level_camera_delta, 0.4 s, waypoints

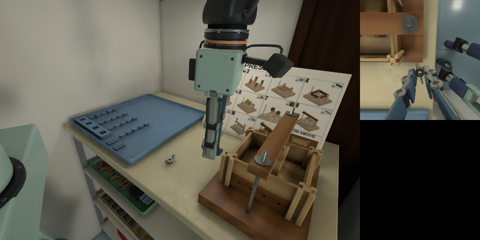R 67 207 293, 0 100 1, -40 0 -92, 17. Base. Camera 382, 1 46 89, 100 -2 0

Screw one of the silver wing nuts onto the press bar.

R536467479499467499493 B500500500
